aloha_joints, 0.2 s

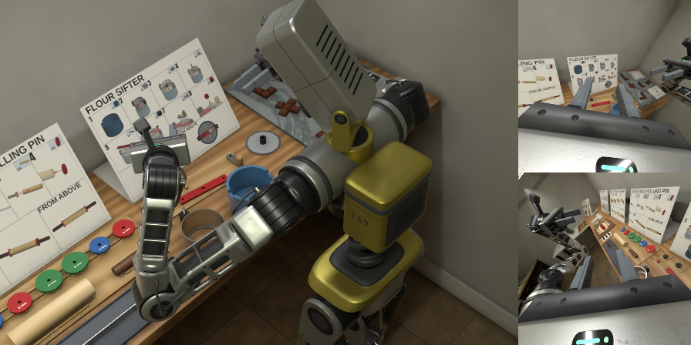R joints 63 21 -28 131 -98 74 37, 322 38 438, 16 95 -28, 89 -26 -37, 42. L joints 33 58 46 134 -74 96 17, 307 292 476, 78 -56 -28, -58 -82 3, 43. Torso joints 478. Base. Camera -673 900 1475, 53 -47 -71, -71 -71 -6
[0.575, 1.010, 0.796, 2.339, -1.298, 1.671, 0.297, 0.39, 1.101, 0.370, -0.480, 2.294, -1.704, 1.290, 0.639, 0.38, 0.478, 0.000, 0.000, 0.000]

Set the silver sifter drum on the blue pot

[0.453, 0.959, 0.763, 2.383, -1.352, 1.722, 0.232, 0.27, 1.057, 0.458, -0.495, 2.240, -1.605, 1.364, 0.467, 0.38, 0.477, 0.000, 0.000, 0.000]
